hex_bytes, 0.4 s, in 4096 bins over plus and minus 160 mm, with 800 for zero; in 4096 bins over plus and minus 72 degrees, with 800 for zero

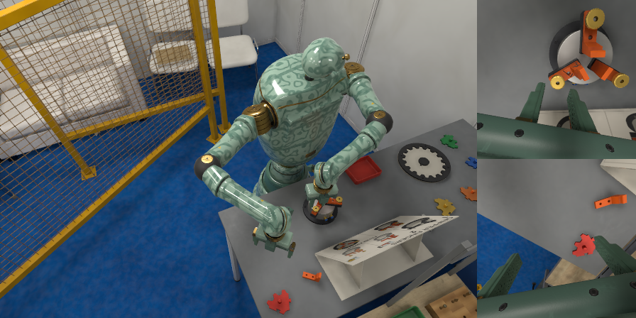R 67 1037 424, 0 100 1, 92 0 -39, 110. L 258 1100 629, -1 100 1, 99 0 12, 35. Base. Camera 2093, -4 79 62, 100 5 0

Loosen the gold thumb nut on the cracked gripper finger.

8008008008008008000007FB8239A480C7FD7E2AEF800800800
